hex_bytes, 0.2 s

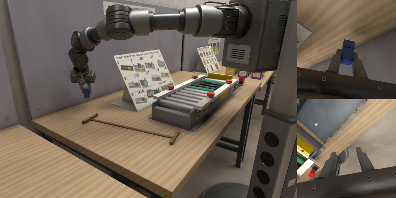R 685 167 1382, 0 100 0, 91 0 41, 46. L -321 309 1023, -3 89 45, -100 -2 -3, 25. Base. Camera 1214, 0 33 95, 100 -1 0

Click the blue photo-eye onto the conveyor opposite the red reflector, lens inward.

80080080080080080093D62F6C869E83F860939FFF800800800
